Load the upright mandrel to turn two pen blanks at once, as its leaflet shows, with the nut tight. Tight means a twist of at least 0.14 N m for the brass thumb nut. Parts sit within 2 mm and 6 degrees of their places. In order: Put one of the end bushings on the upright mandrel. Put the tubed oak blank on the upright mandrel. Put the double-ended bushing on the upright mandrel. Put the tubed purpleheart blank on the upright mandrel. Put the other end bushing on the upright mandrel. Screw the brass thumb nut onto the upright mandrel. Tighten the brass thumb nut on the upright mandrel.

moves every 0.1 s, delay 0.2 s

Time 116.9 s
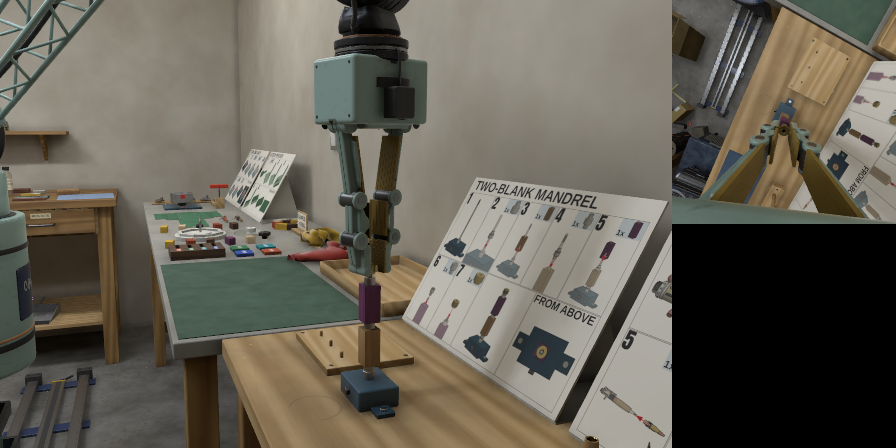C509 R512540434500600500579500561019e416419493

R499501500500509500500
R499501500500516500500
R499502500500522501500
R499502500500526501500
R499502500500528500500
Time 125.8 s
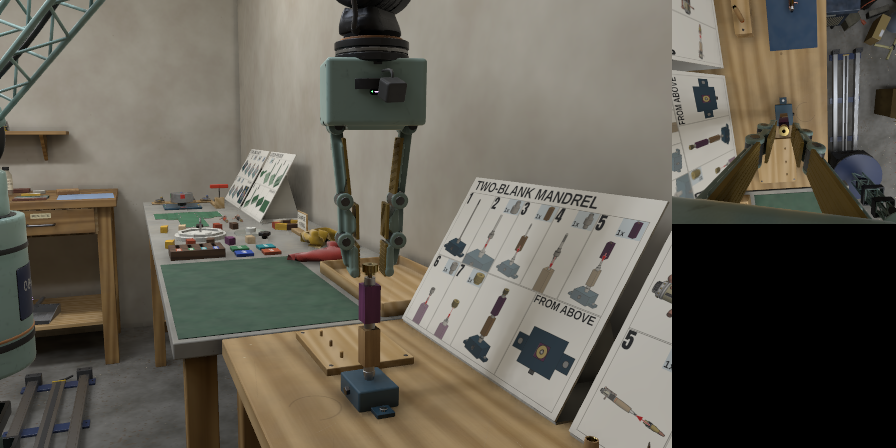C509 R512540433500600501403501475030e417420493

R500500500500464500500
R500500500500465500500
R500500500500465500500
R500500500500464500500
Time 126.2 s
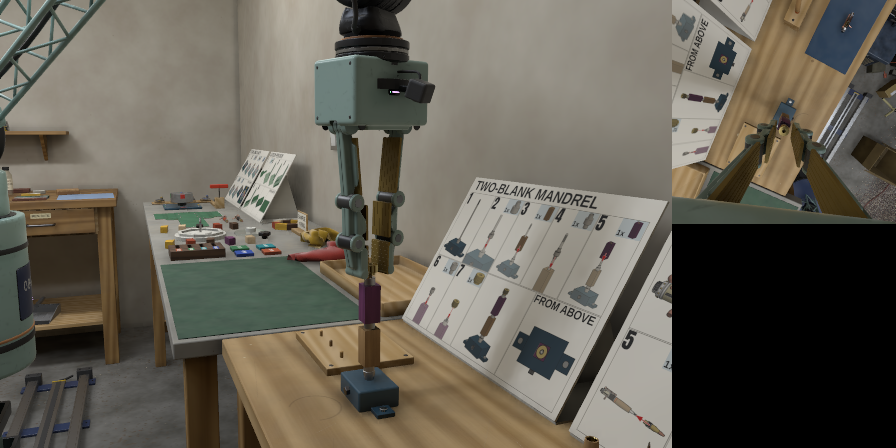C509 R512540433500600501430501429030e417420493

R500500500500464500500
R500500500500465500500
R500500501500473500500
R500500500500486500500
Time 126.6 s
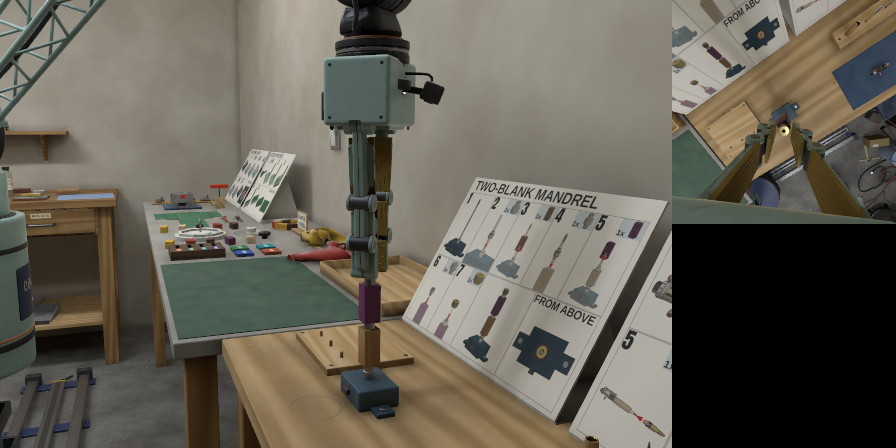C509 R512540433500600501469501405030e417420493

R500500500
hold
hold
hold
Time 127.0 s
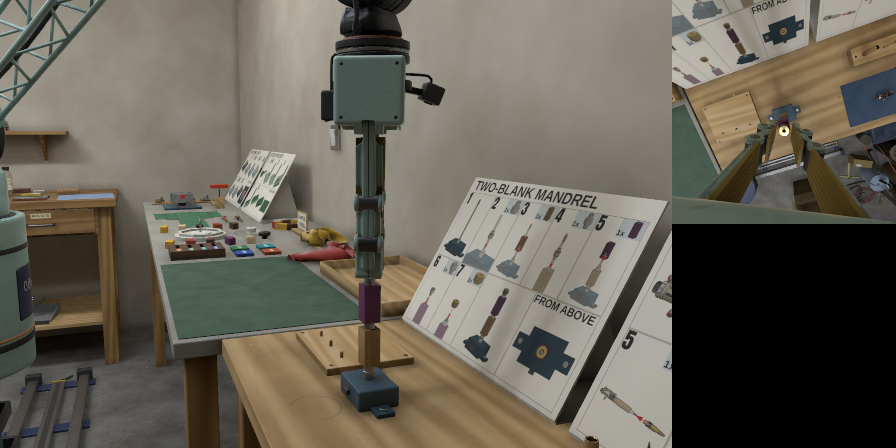C509 R512540434499600501487501401030e417420493

R500500500500500500470
hold
hold
hold
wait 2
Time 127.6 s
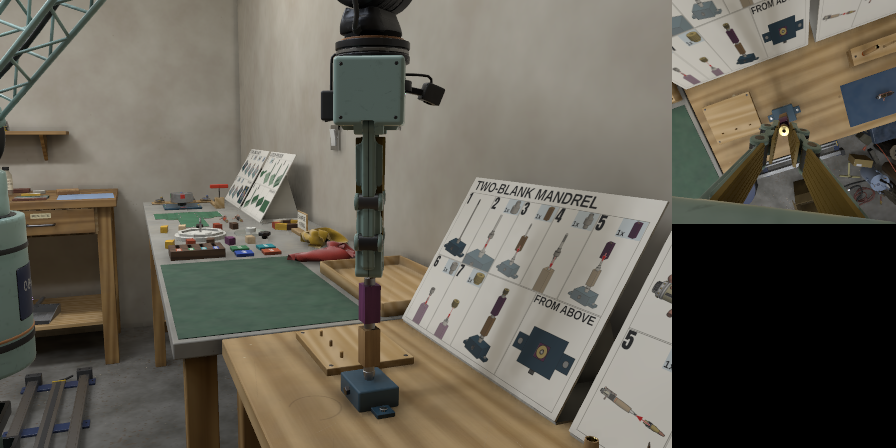C509 R512540434499600501487501401019e417420493

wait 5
R500500500500504500500
R500500500500510500500
R500500500500514500500
R500500500500516500500
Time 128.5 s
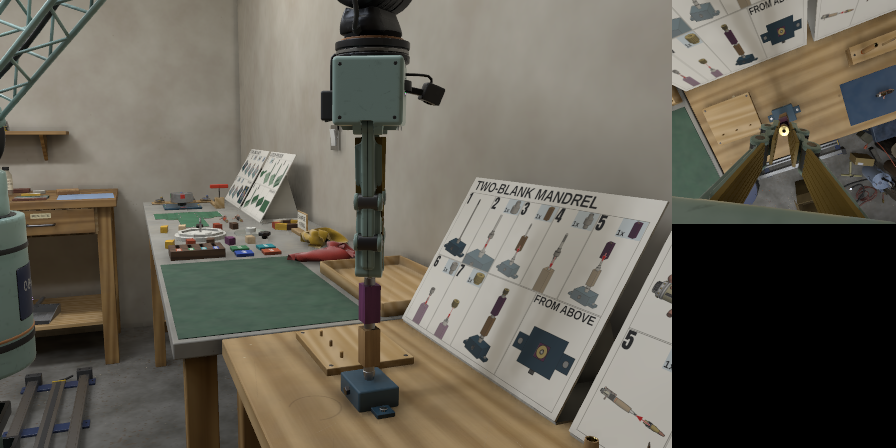C509 R512540434500600501483501401019e417420493

R500500500500516500500
R500500500500516500500
R500500500500516500500
R500500500500515500500
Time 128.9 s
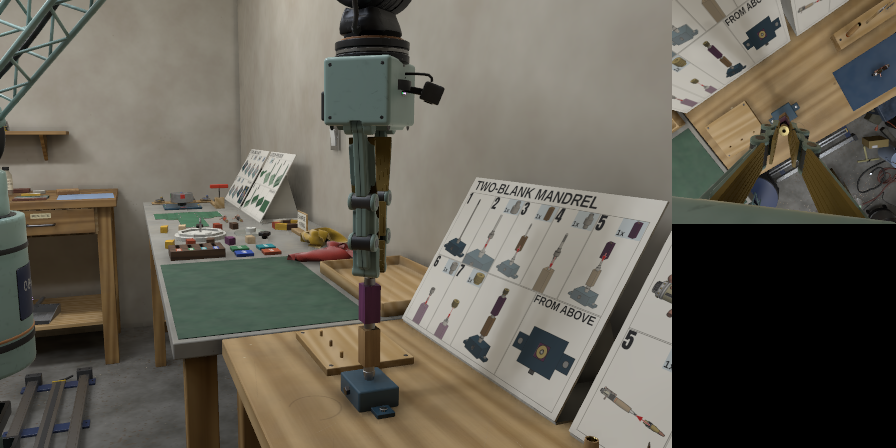C509 R512540434500600501458501409019e417420493

R500500500500515500500
R500500500500516500500
R500500500500516500500
R500500500500515500500
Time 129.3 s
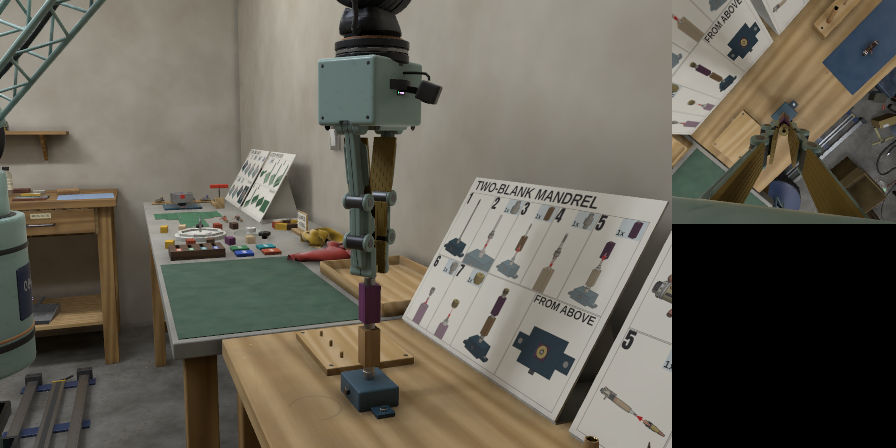C509 R512540434500600501441501419019e417420493

R500500500500516500500
R500500500500516500500
R500500500500516500500
R500500500500515500500
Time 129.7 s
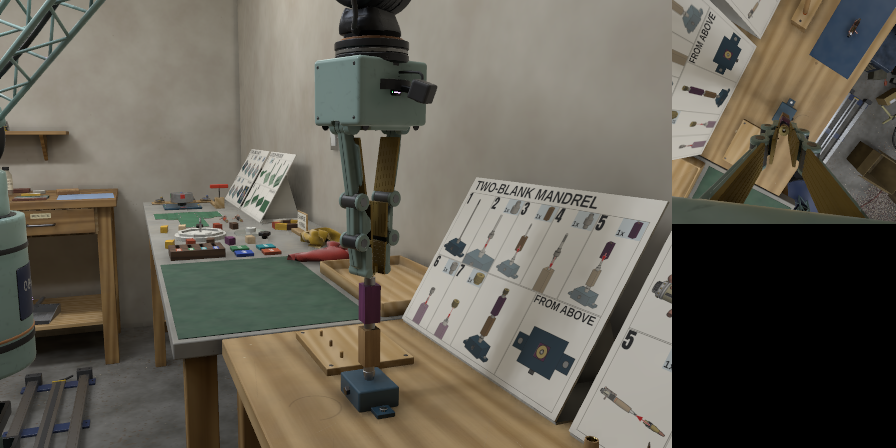C509 R512540434500600501422501438019e417420493

R500500500500515500500
R500500500500516500500
R500500500500512500500
R500500500500506500500
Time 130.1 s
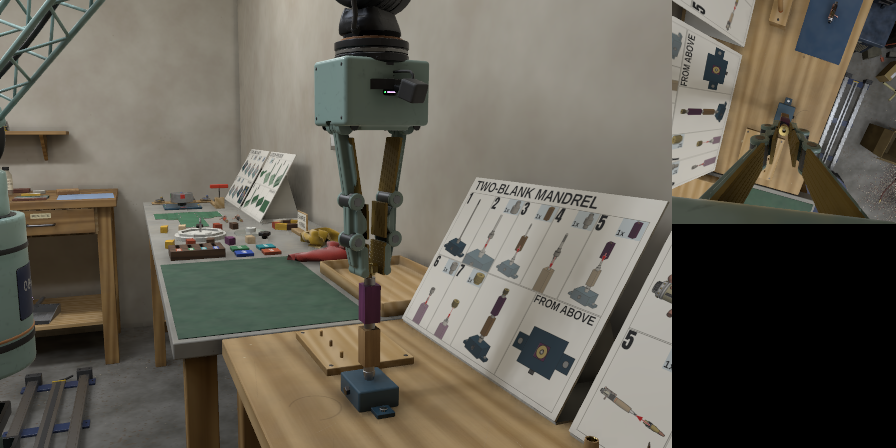C509 R512540433500600501410501457019e417420493

hold
hold
R500500500500502500500
R500500500500515500500
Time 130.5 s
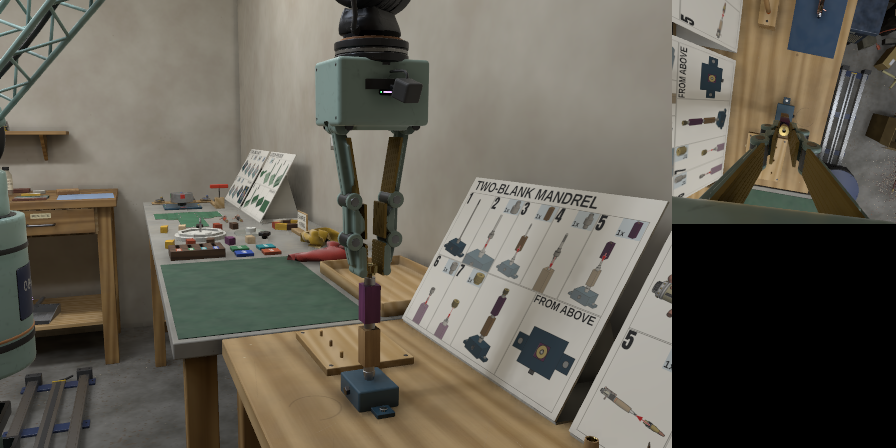C509 R512540433500600501407501462019e417420493

R500500500500528500500
R500500500500535500500
R500500500500536500500
R500500500500536500500
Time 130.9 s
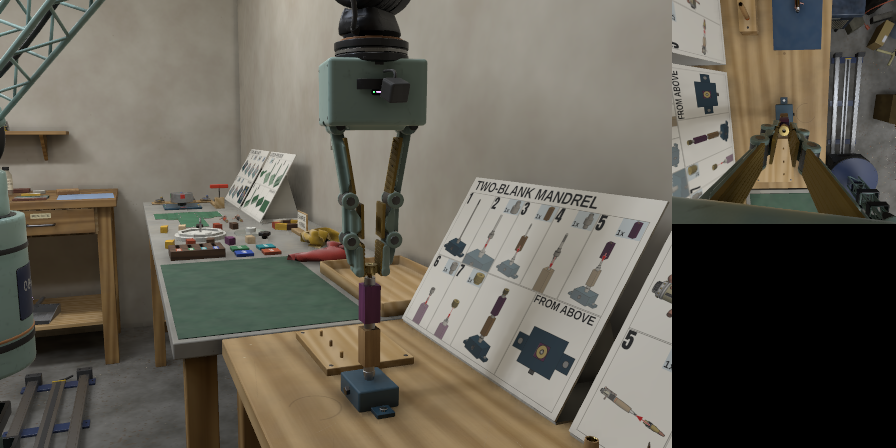C509 R512540433501600501400501496019e416419493

R500500500500536500500
R500500500500536500500
R500500500500536500500
R500500500500536500500
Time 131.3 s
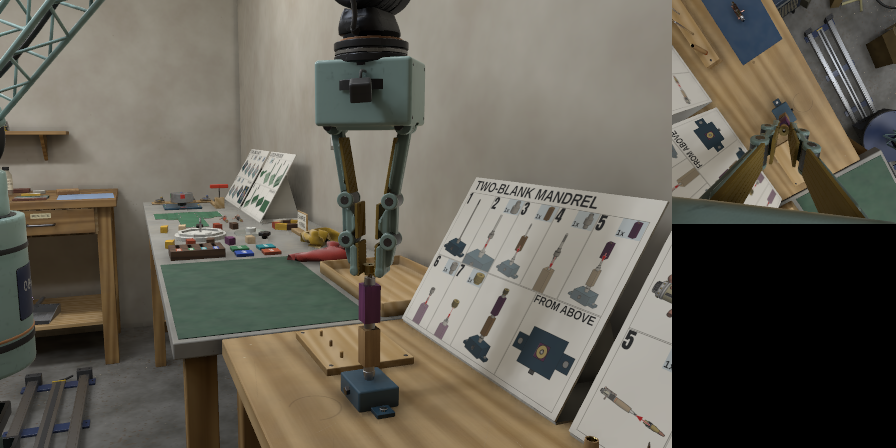C509 R512540433501600500412501547019e416419493

R500500500500536500500
R500500500500536500500
R500500500501536500500
R500500500501536500500
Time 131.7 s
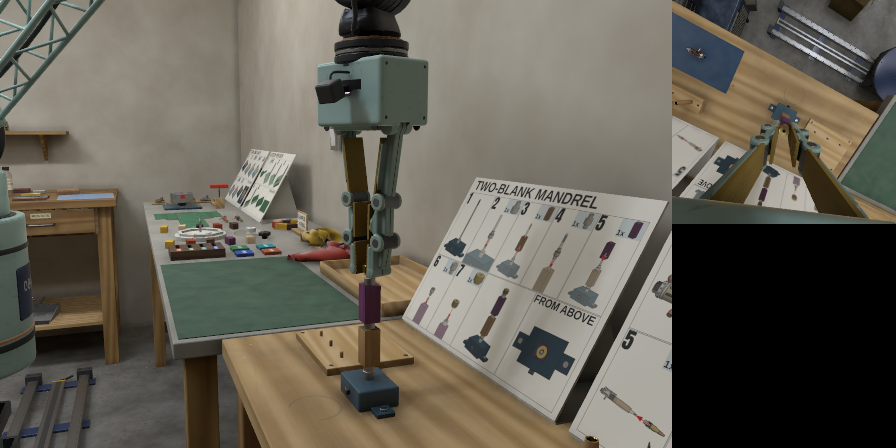C509 R512540433501600500448501585019e416419493

R500500500500535500500
R500500500500526500500
R500500500500513500500
hold
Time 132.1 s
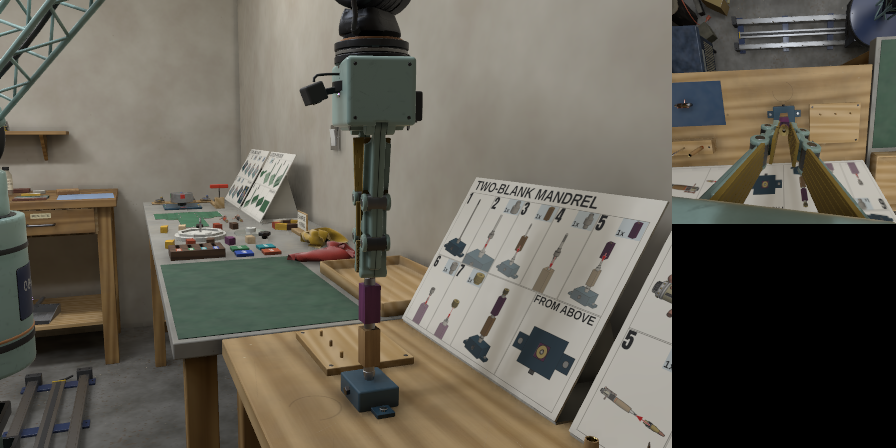C509 R512541433501600500490500599019e417419493

hold
R500500500500500500514
R500500500500500500511
hold
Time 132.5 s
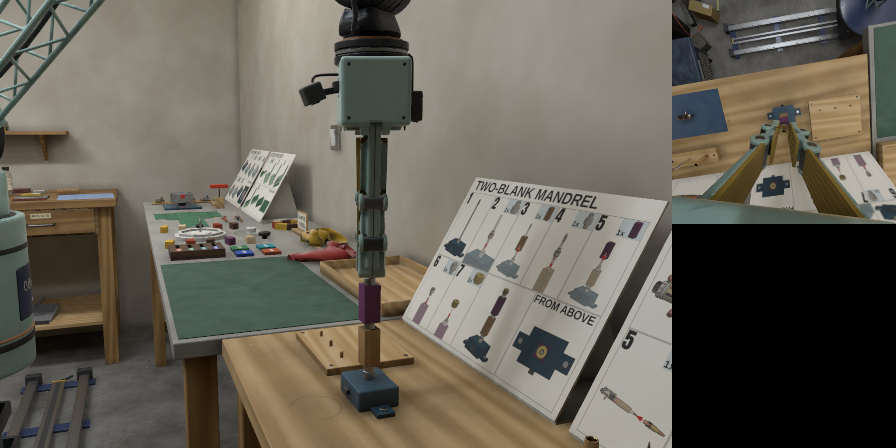C509 R512541433501600500496500600019e417419493

hold
hold
hold
R500500500500497500500
R500500500500484500500
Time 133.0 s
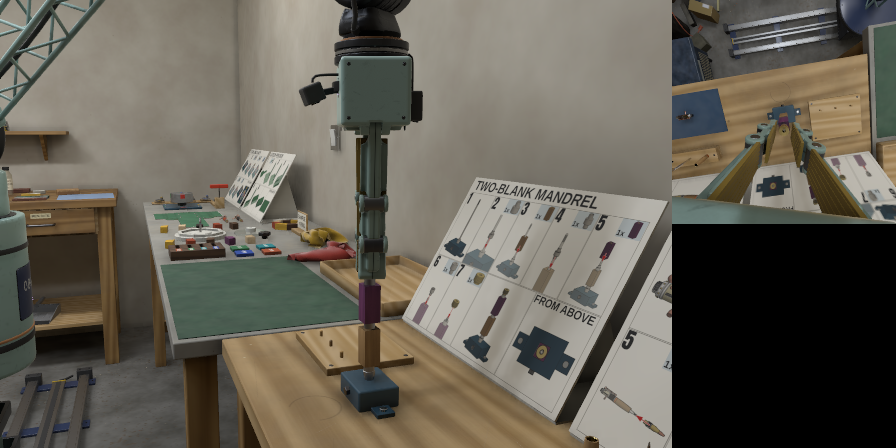C509 R512541433501600500496500600030e417420493

R500500500500471500500
R500500500500465500500
R500500500500464500500
R500500500500464500500
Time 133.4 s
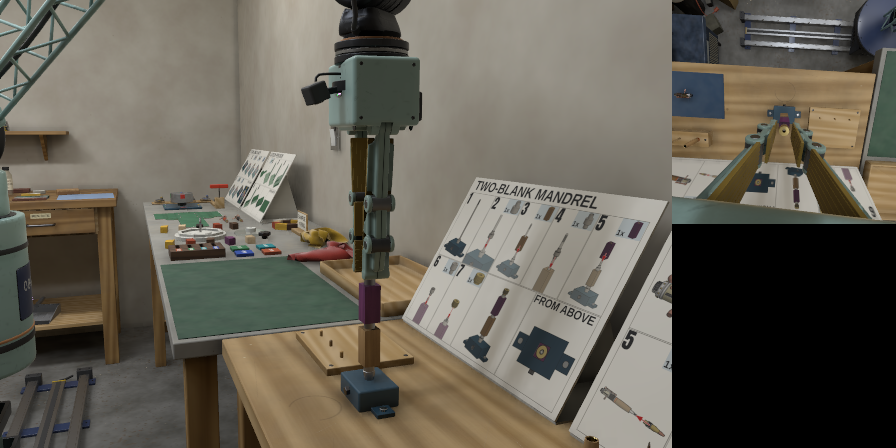C509 R512541433501600500462500593030e417420493

R500500500500464500500
R499500500500464500500
R499500500500464500500
R500500500500464500500
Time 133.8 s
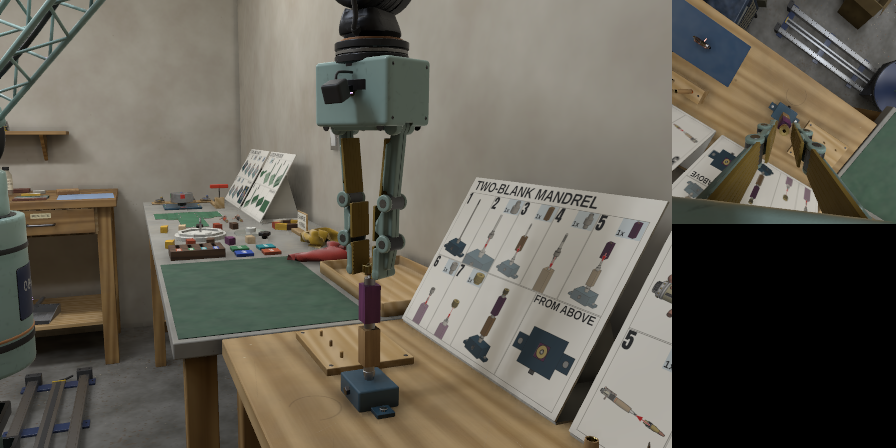C509 R512541433501600500420500561030e417420493

R501500500500465500500
R500500500500465500500
R500500500500465500500
R500500500500464500500
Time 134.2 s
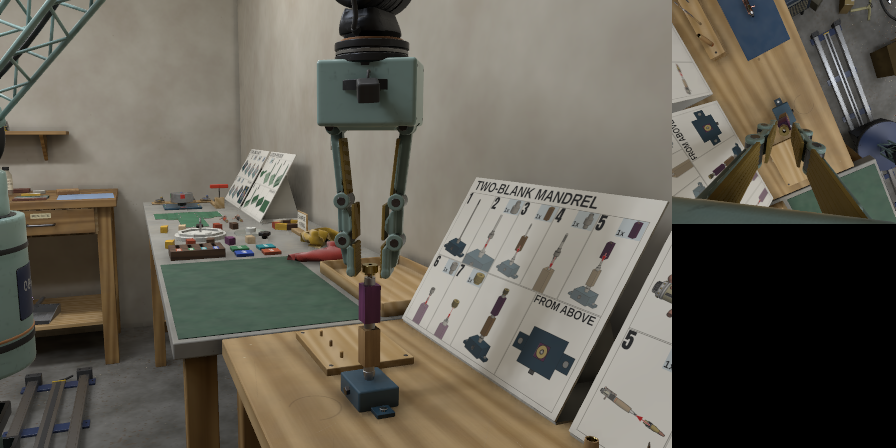C509 R512541433501600501401500512030e417420493

R500500500500464500500
R500500500500464500500
R500500500500465500500
R500500500500464500500
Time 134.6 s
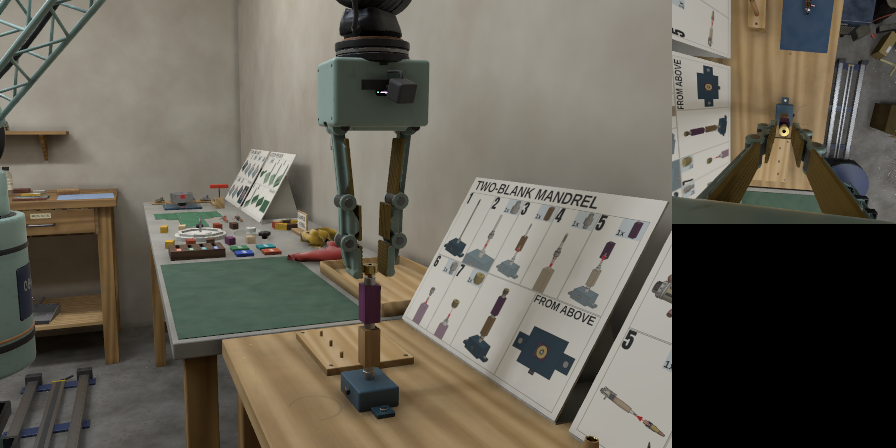C509 R512540433500600501406501467030e417420493

R500500500500464500500
R500500500500465500500
R500501500500465500500
R500500500500464500500
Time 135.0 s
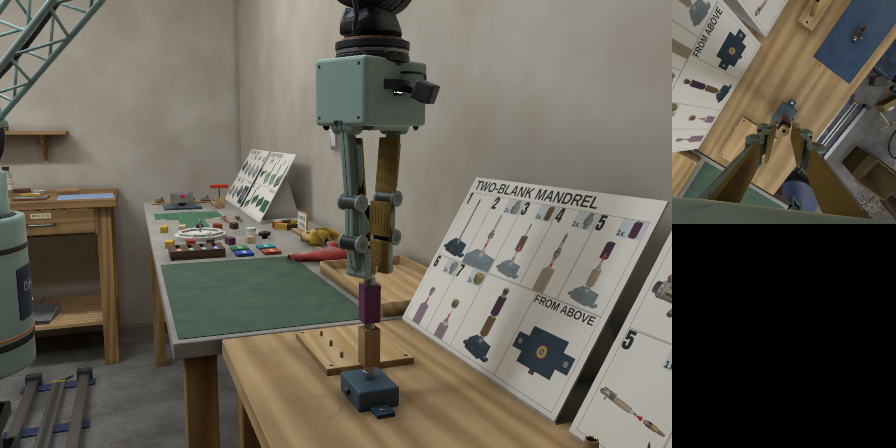C509 R512540433500600501440501420030e417420493

R500499500500464500500
R500500500500464500500
R500500500500470500500
R500500500500484500500
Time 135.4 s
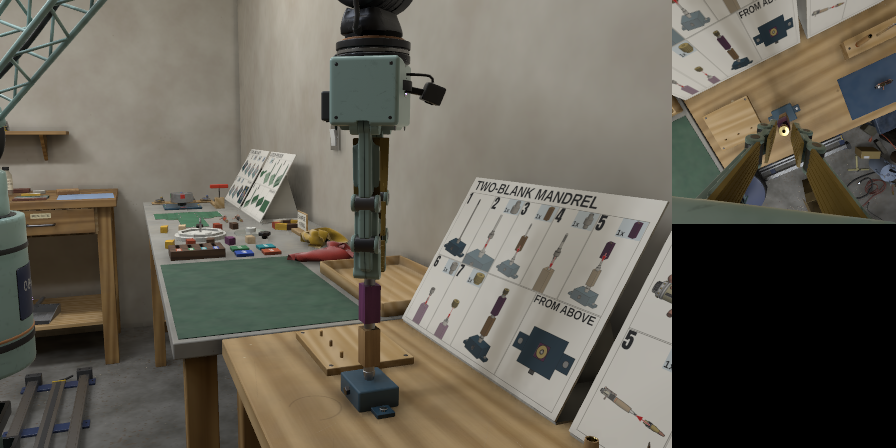C509 R512540434499600501489501401030e417420493

hold
R500500500500500500500
hold
hold
R500500500500500500470
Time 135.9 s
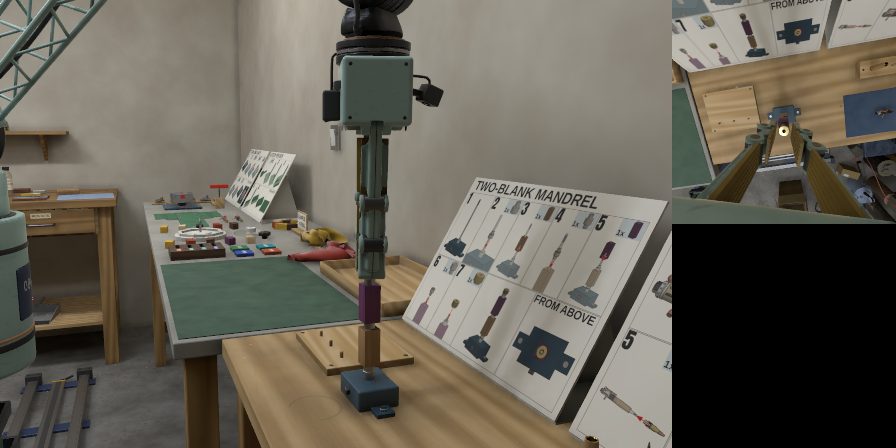C509 R512540434499600501504501400030e417420493

hold
hold
hold
hold
hold
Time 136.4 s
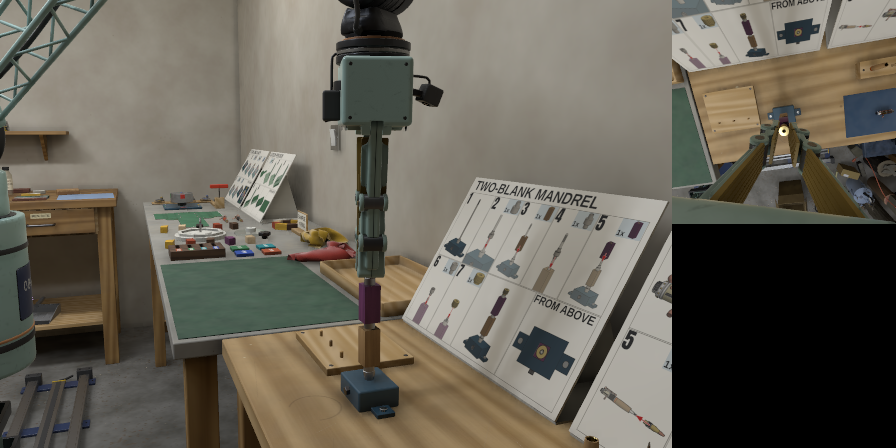C509 R512540434499600501504501400019e417420493

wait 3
R500500500500506500500
R500500500500519500500
R500500500500531500500
R500500500500536500500
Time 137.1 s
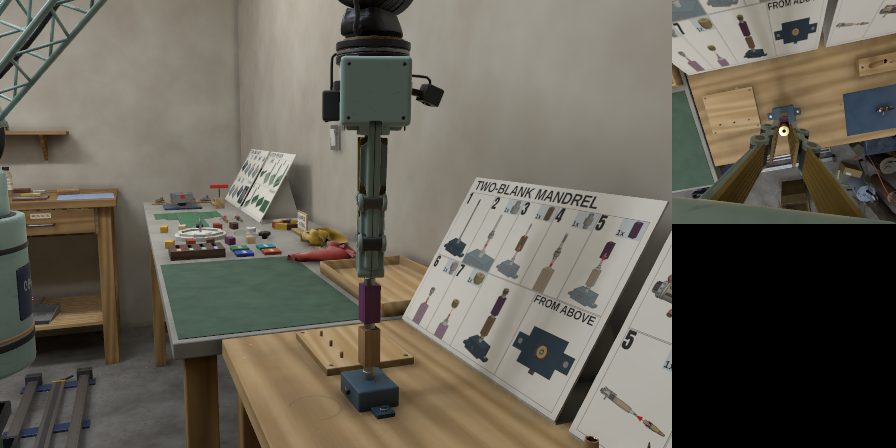C509 R512540434499600501492501400019e417420493

R500500500500536500500
R500500500500535500500
R500500500500536500500
R500500500500536500500
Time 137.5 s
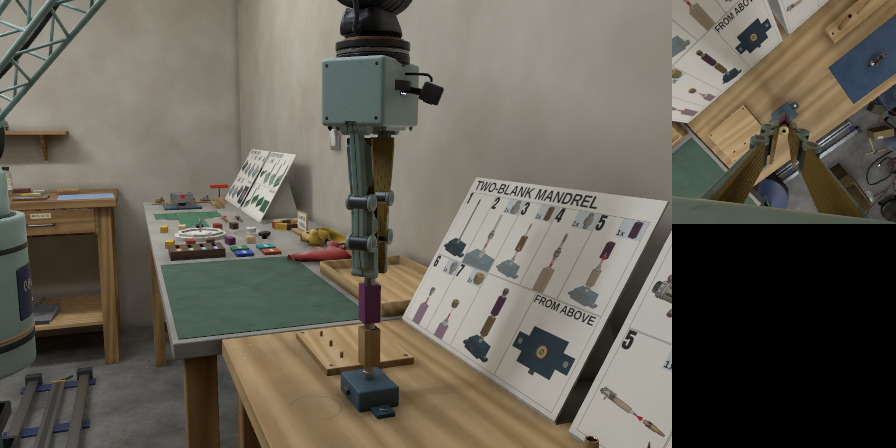C509 R512541433500600501449501414019e417420493

R500500500500536500500
R500500500500535500500
R500500500500535500500
R500500500500536500500
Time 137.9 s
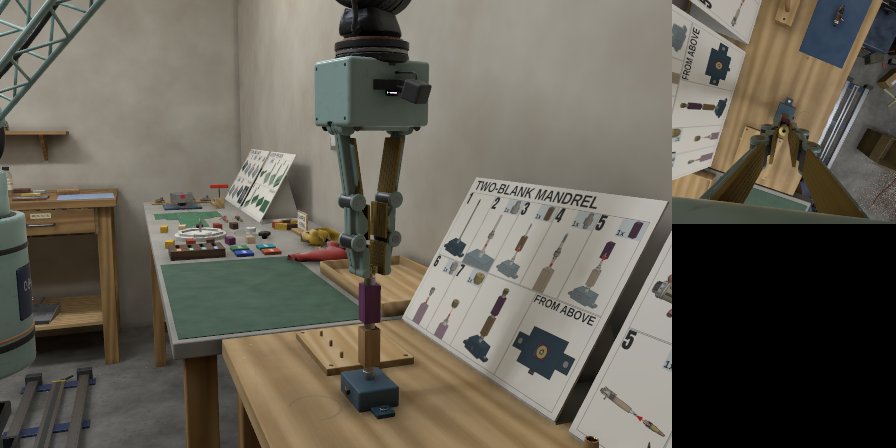C509 R512541433500600501409501458019e417420493

R500500500500536500500
R500500500500536500500
R500500500500536500500
R500500500500535500500
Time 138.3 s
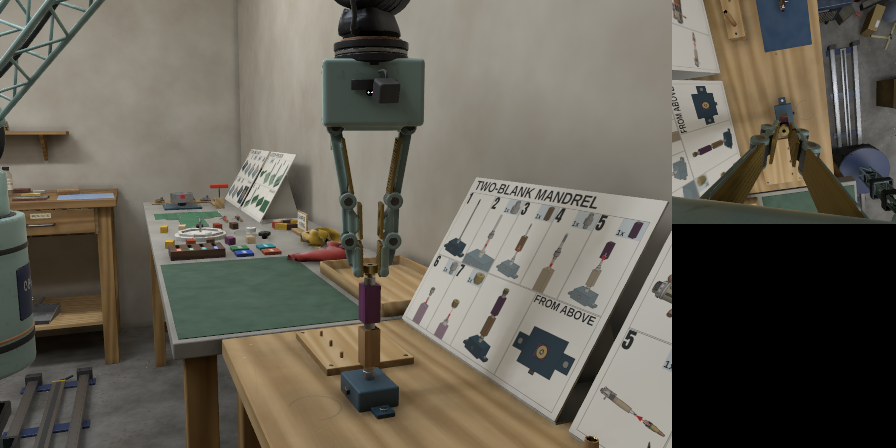C509 R512541433501600501400501509019e416419493

R500500500500535500500
R500500500500536500500
R500500500500536500500
R500500500500536500500
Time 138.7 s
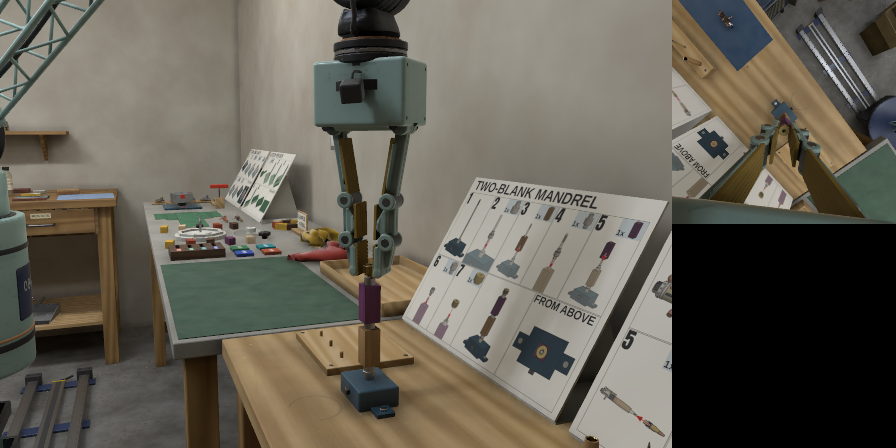C509 R512541433501600500419501558019e416419493

R500500500500536500500
R500500500501535500500
R500500500501535500500
R500500500500536500500
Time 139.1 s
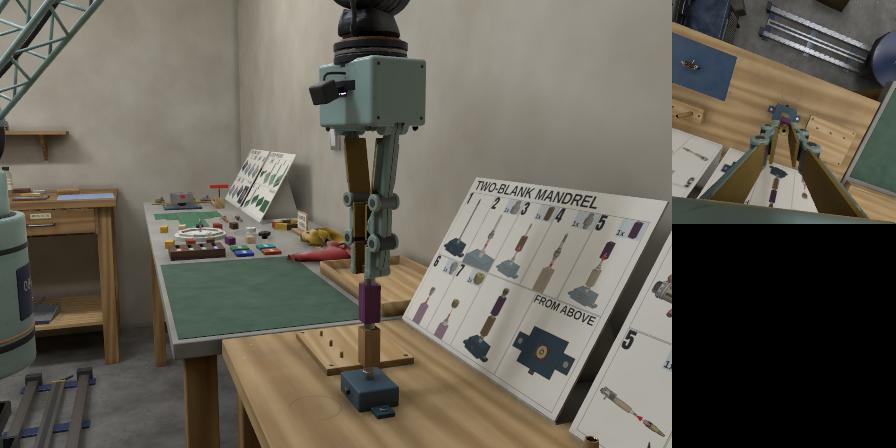C509 R512541433501600500453501588019e416419493

R500500500500528500500
R500500500500514500500
hold
hold
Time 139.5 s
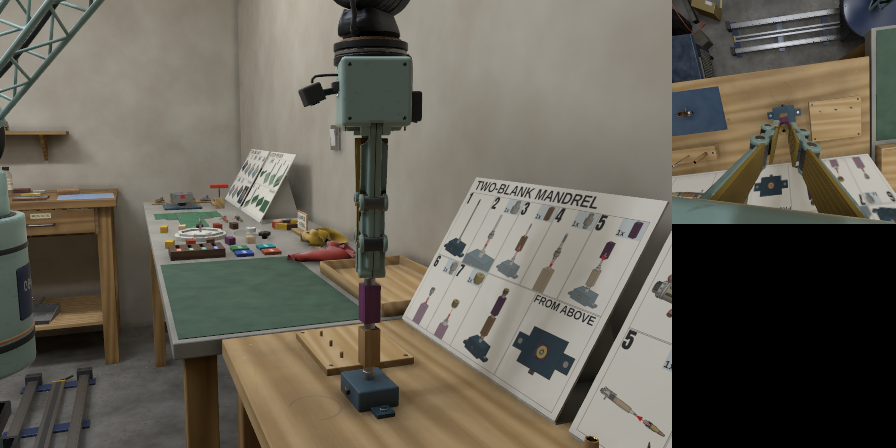C509 R512541433501600500495500600019e416419493

R500500500500500500515
R500500500500500500511
hold
hold
hold
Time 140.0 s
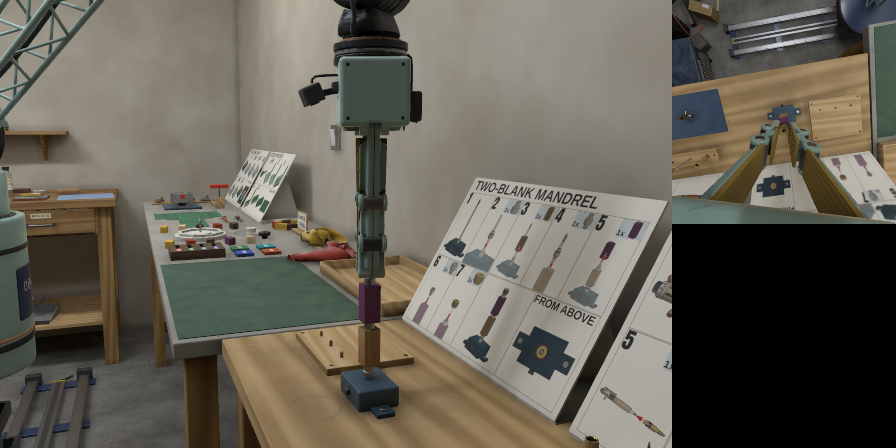C509 R512541433501600500496500600020e416419493

hold
R500500500500492500500
R500500500500478500500
R500500500500468500500
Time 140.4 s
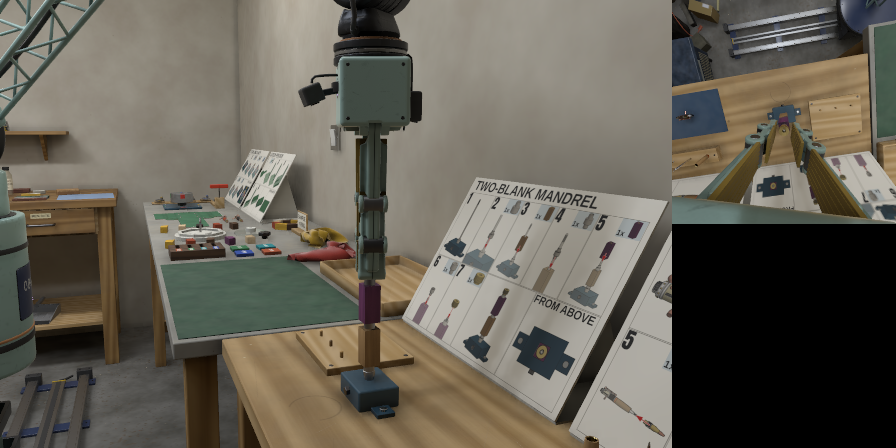C509 R512541433501600500495500600030e416419493

R500500500500464500500
R500500500500464500500
R500500500500464500500
R500500500500464500500
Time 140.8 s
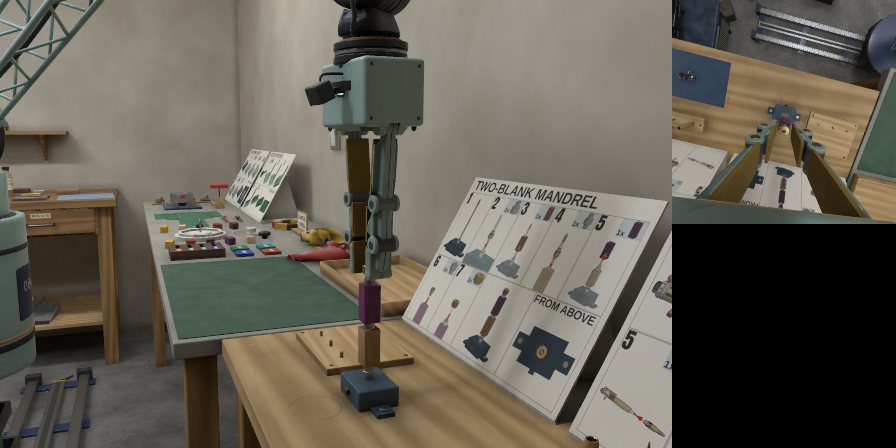C509 R512541433501600500446500584030e416419493

R500500500500464500500
R500500500500465500500
R500500500500465500500
R500500500500465500500
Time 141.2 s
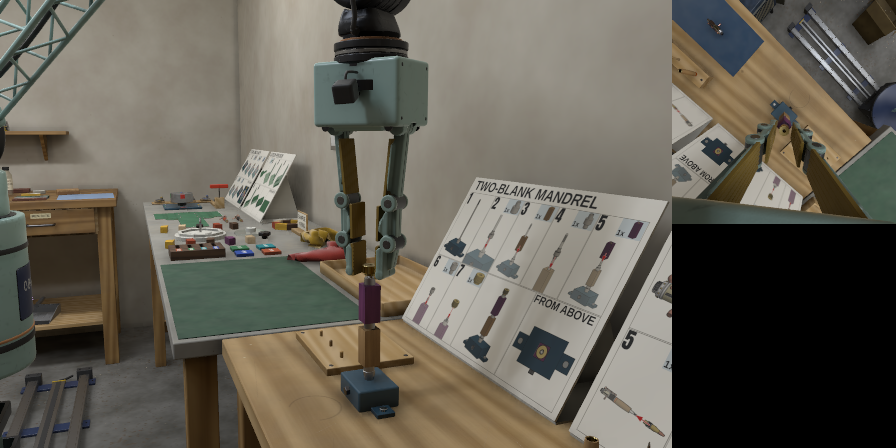C509 R512541433501600501411501545030e416420493

R499500500500464500500
R499500500500464500500
R500500500500464500500
R500500500500465500500
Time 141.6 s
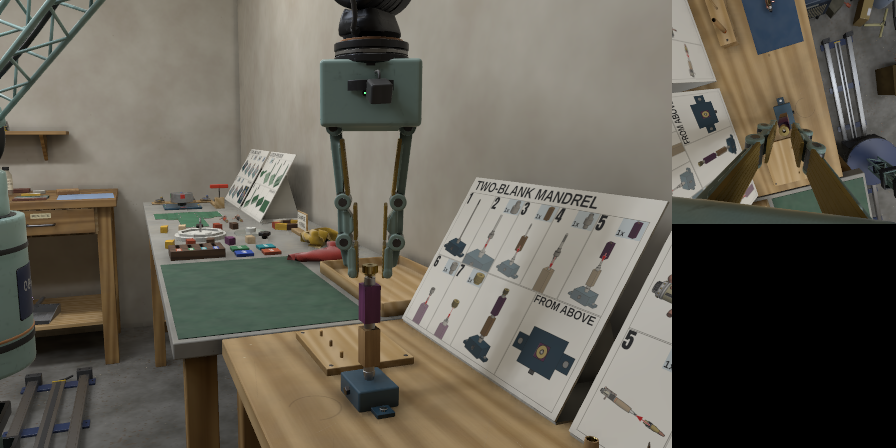C509 R512541433501600501400501494030e416420493

R500500500500464500500
R500500500500464500500
R500500500500464500500
R500501500500465500500
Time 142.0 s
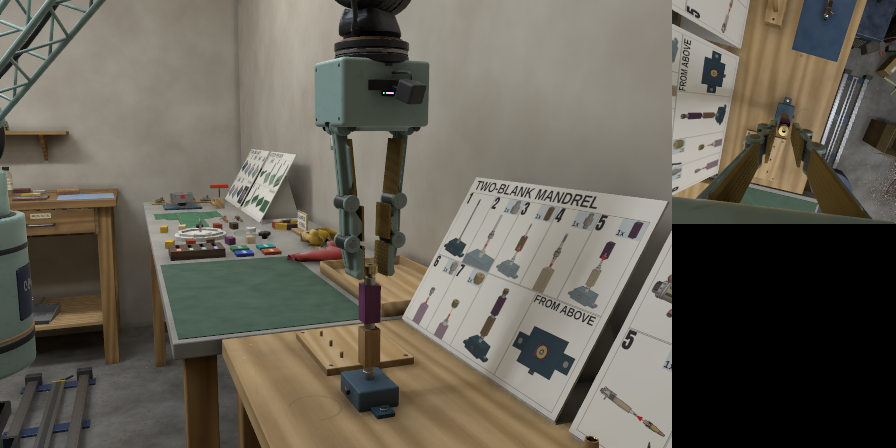C509 R512541433500600501417501444030e417420493

R500500500500465500500
R500500500500464500500
R500500500500464500500
R500499500500464500500
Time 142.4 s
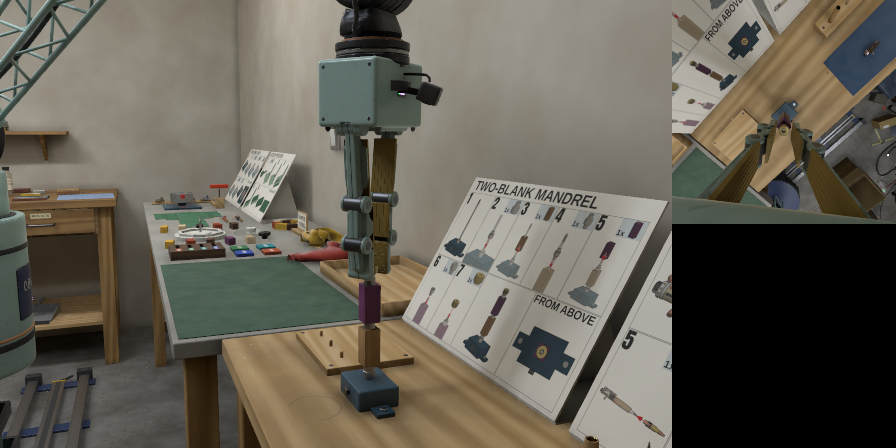C509 R512541433499600501456501410030e417420493

R501500500500465500500
R501500500500475500500
R500500500500489500500
hold
